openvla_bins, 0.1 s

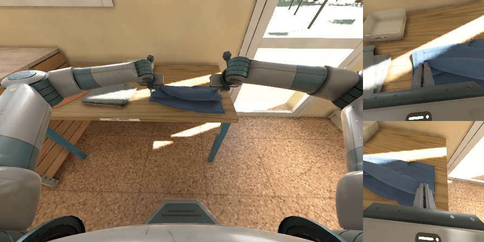R 190 -180 671, -1 -3 100, 100 -1 1, 4. L -158 -212 759, -1 -1 100, 100 -1 1, 5. Base. Head 0 49. Camera 527, 0 -66 -76

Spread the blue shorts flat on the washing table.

128 139 130 133 128 128 0 128 133 130 134 128 128 0 128 128 128 128 128
